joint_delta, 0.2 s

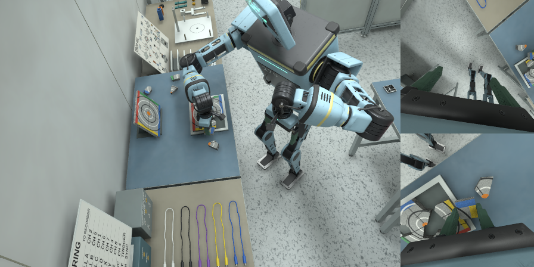R joints 97 25 -74 97 75 -100 -59, 501 -96 928, 1 0 -100, 80 60 1, 40. L joints 142 54 -88 109 115 -108 59, 418 271 1172, -1 0 -100, 0 -100 0, 110. Torso joints 435. Base. Camera 985 688 2158, -29 -52 -80, -75 64 -15

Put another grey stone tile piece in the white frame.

R484542491618513494462490 L501500500499500499500500
